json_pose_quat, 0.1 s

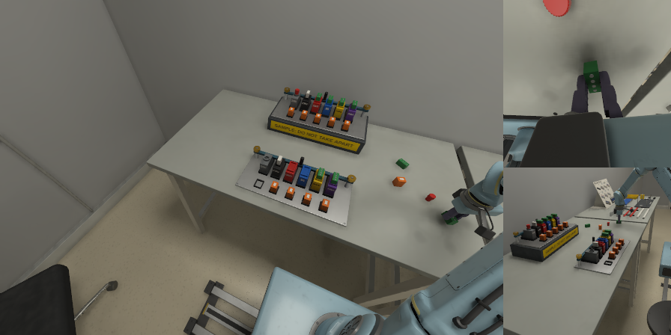R 525 -244 37, 1 0 -100, 31 -95 1, 17. Base. Head 24 50. Camera 10 216 616, 59 26 -77, 41 -91 0
{"arm": {"position": [0.525, -0.244, 0.037], "rotation": [0.003, 0.987, 0.159, 0.005], "gripper": 0.017}, "base": [0.000, 0.000, 0.000], "head": [0.418, 0.872]}

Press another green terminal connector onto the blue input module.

{"arm": {"position": [0.523, -0.198, 0.056], "rotation": [0.003, 0.989, 0.147, 0.005], "gripper": 0.000}}
